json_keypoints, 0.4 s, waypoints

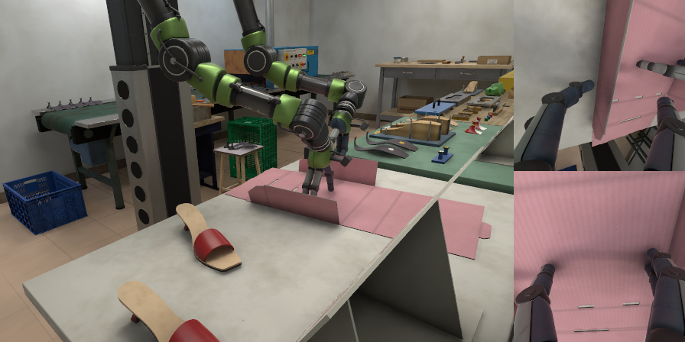R 538 -10 816, 1 0 -100, 2 -100 0, 126, tips 0 -75 145, 12 74 146, -12 74 146. L 495 182 860, 2 -38 -92, 4 -92 38, 100, tips 0 91 137, 12 -16 150, -12 -37 146. Base. Camera 924 -817 1213, -56 76 -34, 81 58 -4
{"right": {"points": [537.6, -9.8, 935.8, 536.6, 63.1, 815.7, 540.2, -83.0, 816.0], "thumb": [0.0, -75.2, 145.3], "index": [11.5, 74.0, 146.3], "middle": [-11.5, 74.0, 146.3]}, "left": {"points": [493.0, 227.9, 971.0, 497.9, 126.6, 883.0, 492.6, 237.8, 837.1], "thumb": [0.0, 90.8, 136.7], "index": [11.5, -15.9, 149.9], "middle": [-11.5, -37.4, 146.3]}, "base": [0.0, 0.0, 0.000]}

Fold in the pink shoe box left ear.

{"right": {"points": [536.1, -10.1, 931.3, 534.5, 62.7, 811.2, 538.3, -83.4, 811.4], "thumb": [0.0, -74.5, 145.6], "index": [11.5, 71.7, 147.3], "middle": [-11.5, 72.0, 147.8]}, "left": {"points": [424.7, 215.7, 956.1, 435.2, 111.7, 870.4, 424.2, 225.7, 821.3], "thumb": [0.0, 94.5, 134.3], "index": [11.5, -16.1, 150.5], "middle": [-11.5, -37.7, 145.9]}}
